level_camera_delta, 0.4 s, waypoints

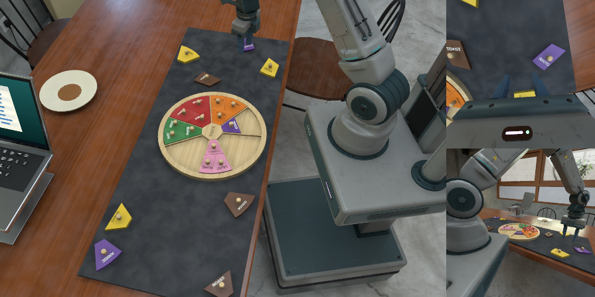R 67 855 1024, 0 100 0, 53 0 85, 46. Base. Camera 1661, -1 82 57, 100 1 0

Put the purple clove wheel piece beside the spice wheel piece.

R512518574500534500500 B500500500
